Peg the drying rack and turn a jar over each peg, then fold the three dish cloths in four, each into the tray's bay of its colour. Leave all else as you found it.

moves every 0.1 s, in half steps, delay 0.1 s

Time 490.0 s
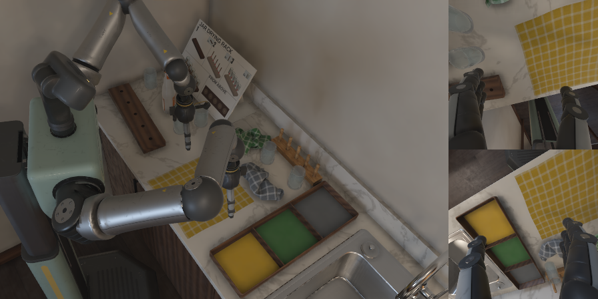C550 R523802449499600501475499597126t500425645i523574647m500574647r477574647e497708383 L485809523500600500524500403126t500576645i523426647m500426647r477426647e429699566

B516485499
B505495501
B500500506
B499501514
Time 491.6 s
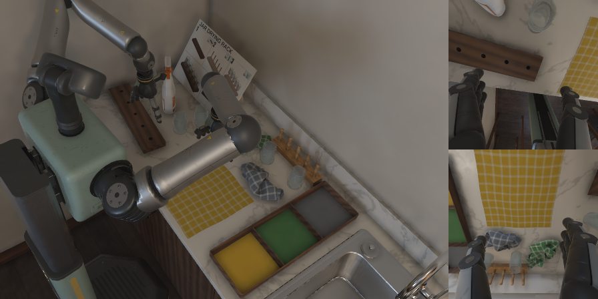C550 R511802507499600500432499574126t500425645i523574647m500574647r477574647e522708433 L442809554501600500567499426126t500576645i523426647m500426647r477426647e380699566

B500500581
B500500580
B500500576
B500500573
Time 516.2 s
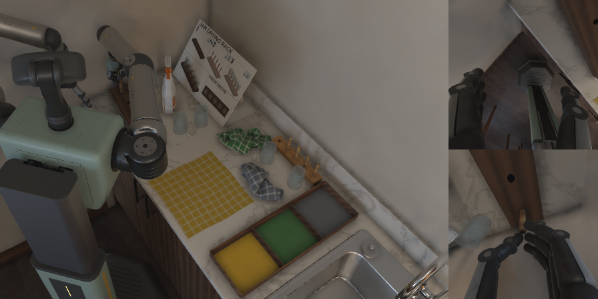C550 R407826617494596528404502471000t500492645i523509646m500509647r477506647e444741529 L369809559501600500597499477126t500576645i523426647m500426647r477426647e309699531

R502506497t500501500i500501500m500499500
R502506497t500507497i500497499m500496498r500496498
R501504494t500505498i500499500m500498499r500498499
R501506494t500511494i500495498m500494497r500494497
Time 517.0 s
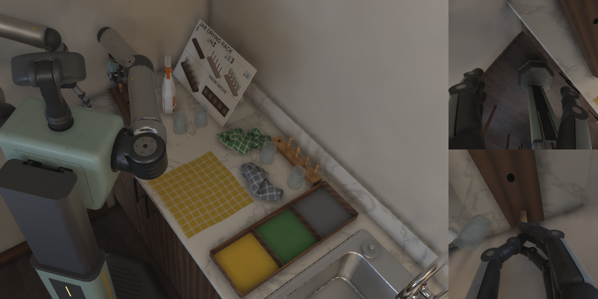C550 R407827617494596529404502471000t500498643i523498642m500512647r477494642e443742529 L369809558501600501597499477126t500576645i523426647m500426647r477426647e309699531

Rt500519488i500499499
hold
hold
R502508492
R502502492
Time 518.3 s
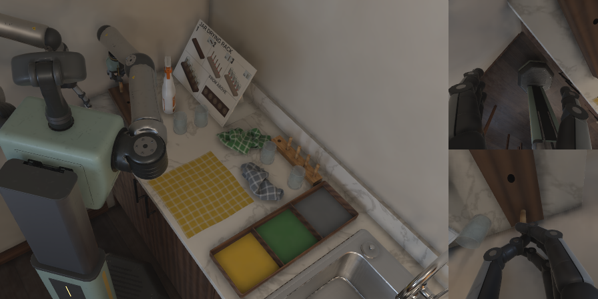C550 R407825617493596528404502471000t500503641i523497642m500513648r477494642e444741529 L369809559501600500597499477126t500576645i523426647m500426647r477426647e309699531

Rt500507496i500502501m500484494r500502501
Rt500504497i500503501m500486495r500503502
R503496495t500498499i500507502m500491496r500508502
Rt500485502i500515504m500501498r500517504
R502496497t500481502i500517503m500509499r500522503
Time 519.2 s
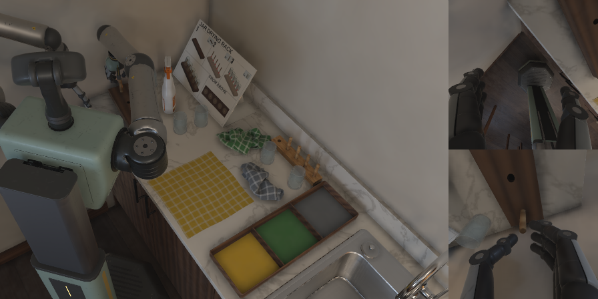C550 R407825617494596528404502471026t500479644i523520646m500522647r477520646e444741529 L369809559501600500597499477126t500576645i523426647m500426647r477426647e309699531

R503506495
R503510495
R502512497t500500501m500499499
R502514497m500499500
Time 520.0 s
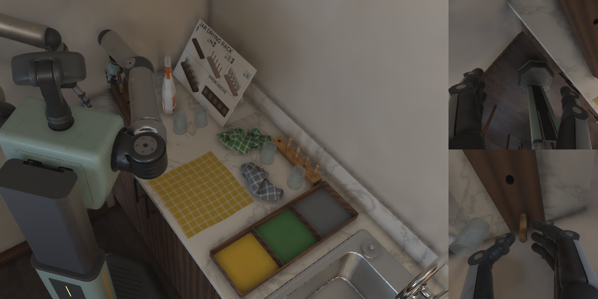C550 R407831617494596528404502471027t500477645i523521646m500521647r477521646e443744530 L369809559501600500597499477126t500576645i523426647m500426647r477426647e309699531

R501506494
hold
R502498497
hold
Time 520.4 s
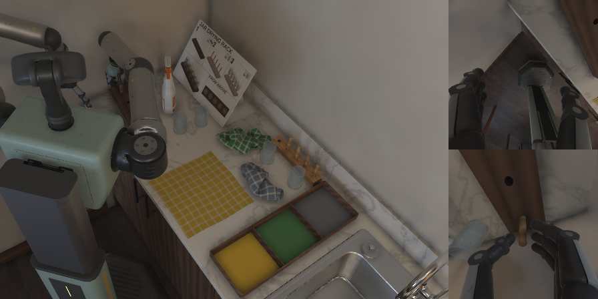C550 R407833617494596528404502471026t500477645i523521646m500521647r477521646e443745530 L369809559501600500597499477126t500576645i523426647m500426647r477426647e309699531

hold
R503498495t500502500i500499500m500498500r500499500
Rt500506500i500496500m500495500r500496500
Ri500495500m500495500
Rt500506499m500495499r500496500
Rt500506499i500495500m500494499r500496500
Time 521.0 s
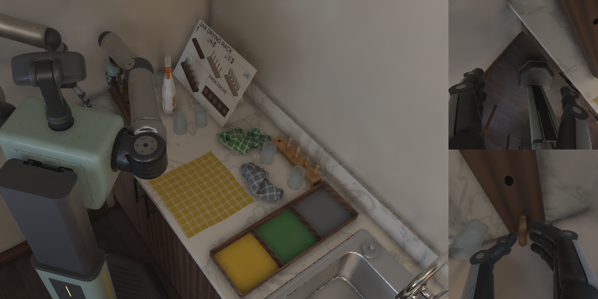C550 R407833617494596528404502471019t500481645i523518646m500518647r477518646e443745530 L369809559501600500597499477126t500576645i523426647m500426647r477426647e309699531

Rt500506500i500495500m500495500r500496500
Ri500495500m500496500r500496500
Rt500499500i500495500m500501500r500496500
Ri500495500r500496500
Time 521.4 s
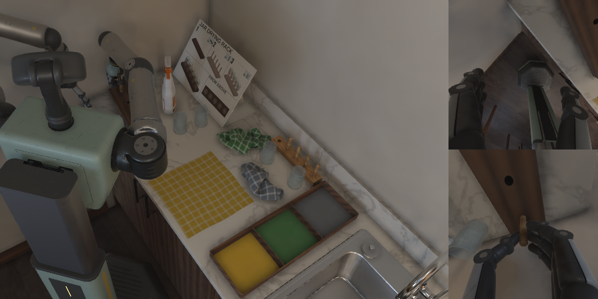C550 R407832617494596528404502471011t500485645i523513647m500514647r477514646e443745530 L369809559501600500597499477126t500576645i523426647m500426647r477426647e309699531

Ri500495500r500496500
Ri500495500r500496500
Ri500495500r500496500
Rr500496500
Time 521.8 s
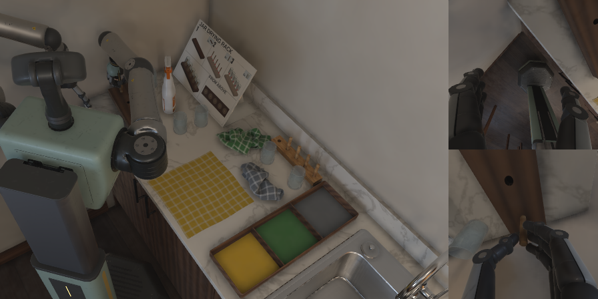C550 R407833617494596528404502471014t500484645i523508647m500515647r477510646e443745530 L369809559501600500597499477126t500576645i523426647m500426647r477426647e309699531

Rr500495500
Rt500503500m500499500r500500499
Rt500501500r500499500
Rt500504500m500496500r500499500
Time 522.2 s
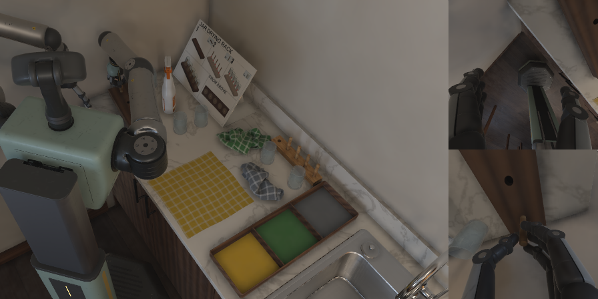C550 R407833617494596528404502471013t500484645i523504647m500515647r477506646e443745530 L369809559501600500597499477126t500576645i523426647m500426647r477426647e309699531

Rt500501500m500499500r500501501
Rt500502499i500499500
Rt500503499i500498500m500498499r500499500
hold
hold
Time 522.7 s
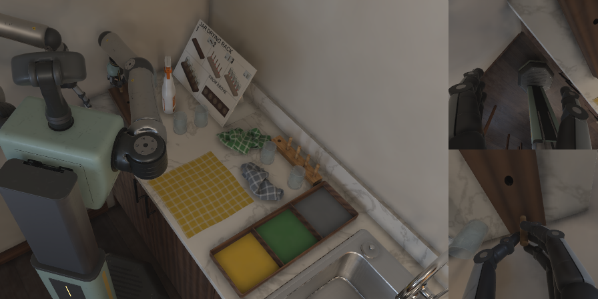C550 R407833617494596528404502471011t500486645i523503647m500515647r477505647e443745530 L369809559501600500597499477126t500576645i523426647m500426647r477426647e309699531

R503496495
R503494495
R503492495
R503492495
R503492495
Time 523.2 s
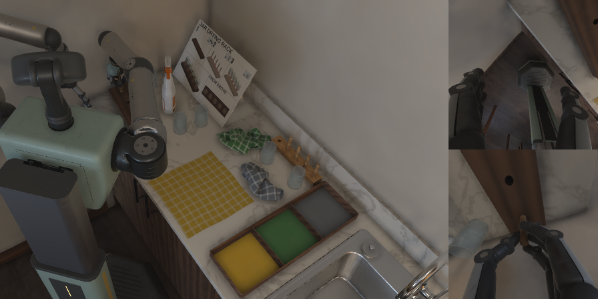C550 R407832617494596528404502471011t500486645i523502647m500515647r477505646e443745530 L369809559501600500597499477126t500576645i523426647m500426647r477426647e309699531

R503494495
R503496495
hold
hold
R503494495t500503499i500499499m500496499
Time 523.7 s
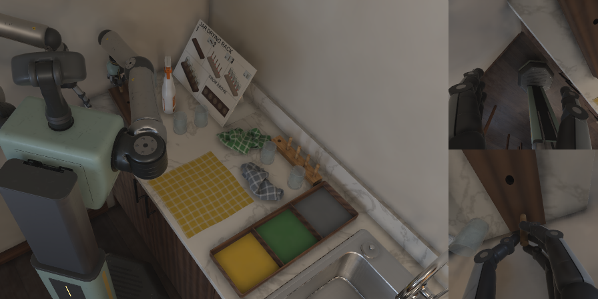C550 R407831617494596528404502471011t500486645i523502647m500515647r477505646e444744530 L369809559501600500597499477126t500576645i523426647m500426647r477426647e309699531

R503490495t500505498i500498499r500499499
R501486494m500495498
R501484494
R503484495
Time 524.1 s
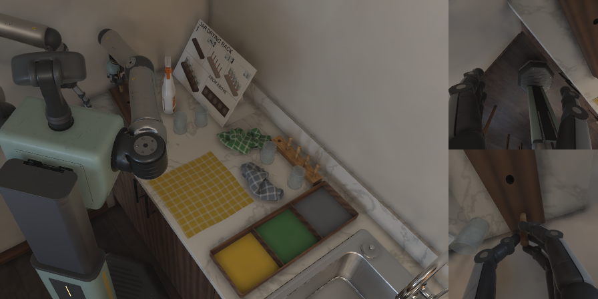C550 R407829617493596528404502471010t500487645i523501646m500515647r477504646e444743530 L369809559501600500597499477126t500576645i523426647m500426647r477426647e309699531

R505484496
R503488495
R502490497
hold
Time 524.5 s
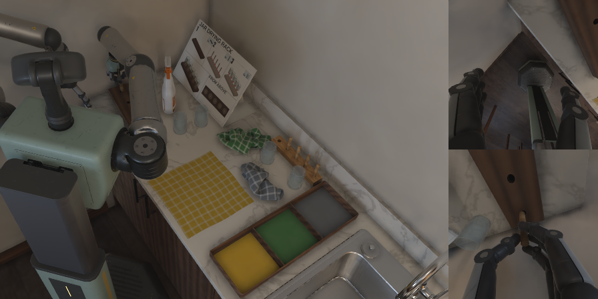C550 R407826617494596528404502471010t500487644i523501646m500515647r477504645e444741530 L369809559501600500597499477126t500576645i523426647m500426647r477426647e309699531

hold
hold
R504500493500500504500
R506502494498500508500
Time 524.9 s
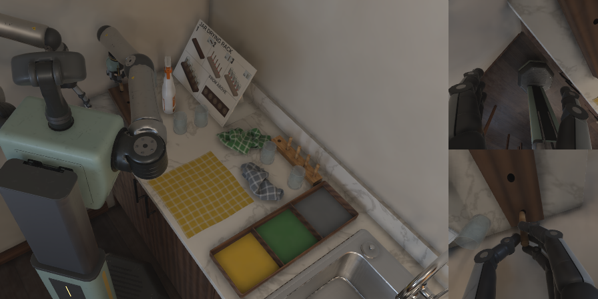C550 R407826617494596528404502471010t500487644i523501646m500515647r477504645e444741529 L369809559501600500597499477126t500576645i523426647m500426647r477426647e309699531

R507502495500500509500
R505500496500500509500
R505500496
hold
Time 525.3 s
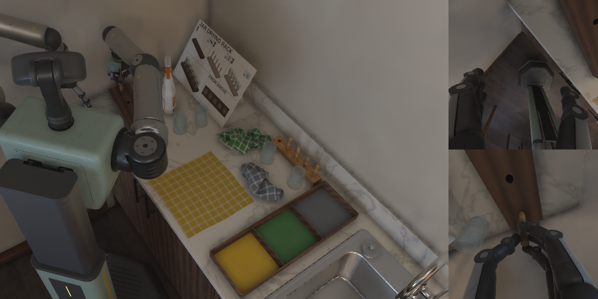C550 R408827617487595527404496471010t500487644i523501646m500515647r477504645e449742530 L369809559501600500597499477126t500576645i523426647m500426647r477426647e309699531

R500500496
R500502496
R503504495
R505506496
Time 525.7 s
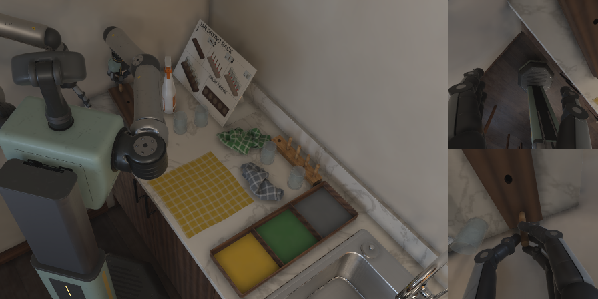C550 R407827617487595527404496471010t500487644i523501646m500515647r477504645e449742530 L369809559501600500597499477126t500576645i523426647m500426647r477426647e309699531

R503508495
R500510496
R500512496
R503512495
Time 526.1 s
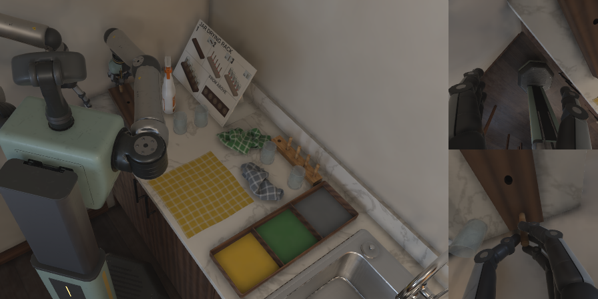C550 R408830617487595527404496471010t500487644i523501646m500515647r477504645e449743530 L369809559501600500597499477126t500576645i523426647m500426647r477426647e309699531

R503510495
R502508497
R502508497
R503506495
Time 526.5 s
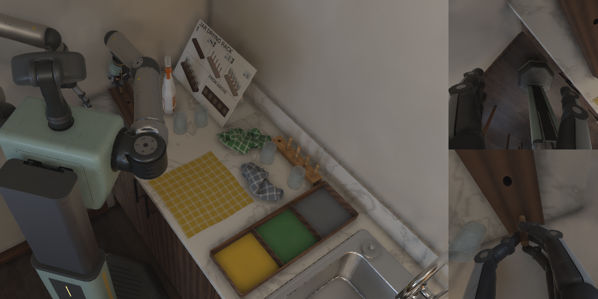C550 R407832617487595527404496471010t500487644i523501646m500515647r477504645e448745531 L369809559501600500597499477126t500576645i523426647m500426647r477426647e309699531

hold
Rt500503499m500494498
hold
hold
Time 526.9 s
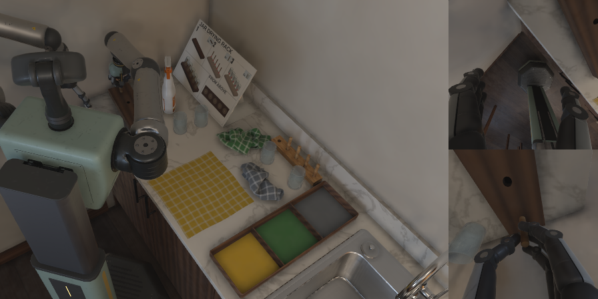C550 R408833617487595527404496471010t500487644i523501646m500515647r477504645e449746531 L369809559501600500597499477126t500576645i523426647m500426647r477426647e309699531

Rt500501500m500497499
Rt500501500m500500501
R502498497t500499500i500501500m500501500r500501500
Rm500501500
Rt500498500i500502500m500501499r500502500
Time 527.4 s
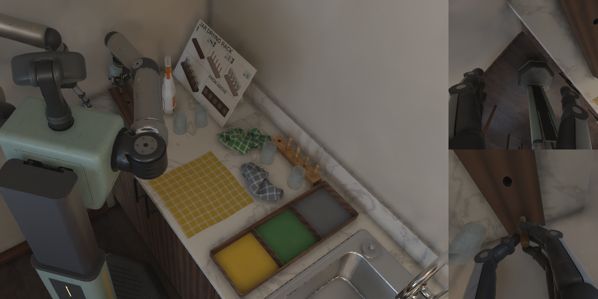C550 R408833617487595527404496471012t500487645i523501646m500516647r477504645e448746531 L369809559501600500597499477126t500576645i523426647m500426647r477426647e309699531

Ri500502500r500502500
Rt500495500i500506500m500505500r500506500
Rt500491500i500513501m500508500r500513501
Rt500488500i500515500m500511500r500517501
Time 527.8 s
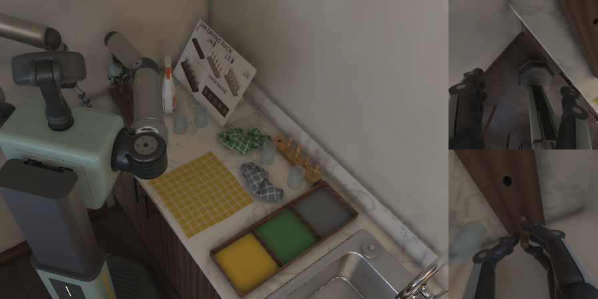C550 R408833617487595527404496471017t500484645i523504645m500519647r477507645e448746531 L369809559501600500597499477126t500576645i523426647m500426647r477426647e309699531

Rt500487500i500516501m500511500r500517501
R501498494t500490500i500516500m500509500r500513500
Rt500494500i500512501m500505500
Rt500498500m500501500r500504500
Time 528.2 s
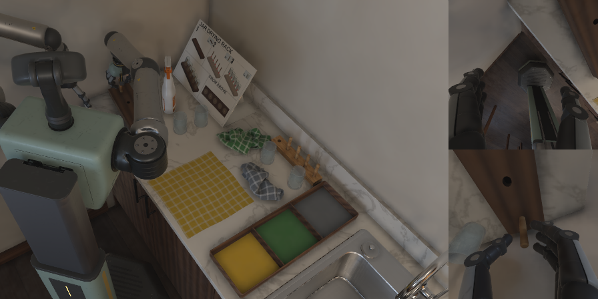C550 R407833617487595527404496471042t500471645i523523646m500531647r477526646e448746531 L369809559501600500597499477126t500576645i523426647m500426647r477426647e309699531

Rm500498500
hold
R503496495m500497500
hold
R502496497
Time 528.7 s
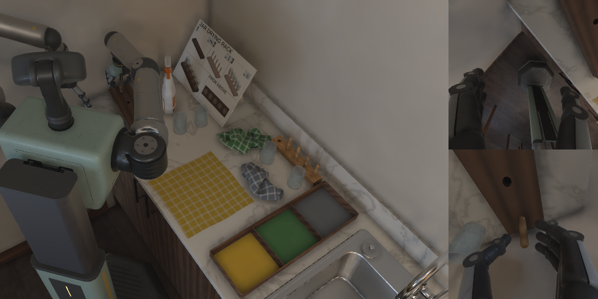C550 R407833617487595527404496471042t500470645i523528647m500529647r477528646e449745531 L369809559501600500597499477126t500576645i523426647m500426647r477426647e309699531

R502492497
R503488495
R503480495
R503474495
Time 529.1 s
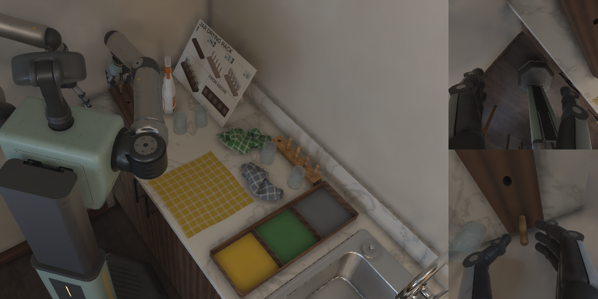C550 R407831617487595527404496471040t500470645i523528647m500528647r477528646e449744531 L369809559501600500597499477126t500576645i523426647m500426647r477426647e309699531

R503470495
R501470494
R497474494500496500500
R492482491499490497500
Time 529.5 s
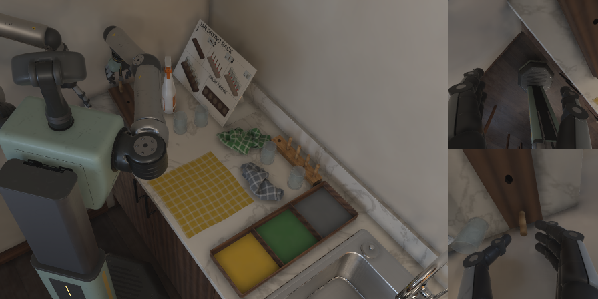C550 R407826617487595527404496471040t500470645i523528647m500528647r477528646e450741530 L369809559501600500597499477126t500576645i523426647m500426647r477426647e309699531

R485492487500488496500
R481500485500486496500
R482504487500486496500e472502496
R485504489500488496500e479498497
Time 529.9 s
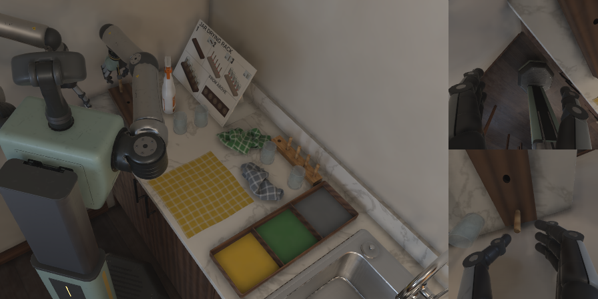C550 R404824615487596526407498463040t500470645i523528647m500528647r477528646e447740530 L369809559501600500597499477126t500576645i523426647m500426647r477426647e309699531

R490502490499490497500e480506498
R494502490498492499500e487508499
R495502493500496500500e489504499
Re491506500
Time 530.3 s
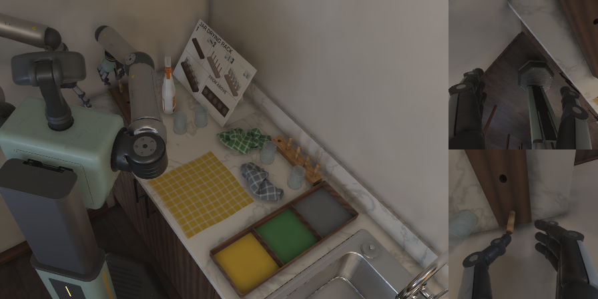C550 R401825614487596525411500455040t500470645i523528647m500528647r477528646e444739529 L369809559501600500597499477126t500576645i523426647m500426647r477426647e309699531

hold
hold
R503498495
hold
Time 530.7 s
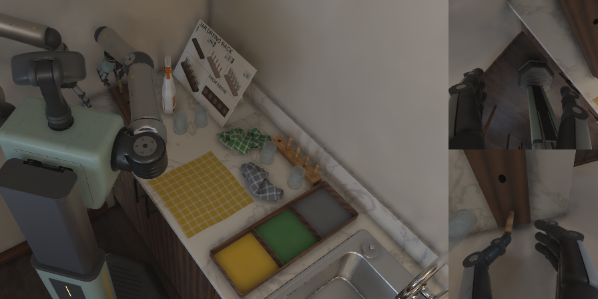C550 R400826614487596525411500455040t500470645i523528647m500528647r477528646e444739529 L369809559501600500597499477126t500576645i523426647m500426647r477426647e309698531

R501500494
R499502493
R501504494
R503504495
R503506495
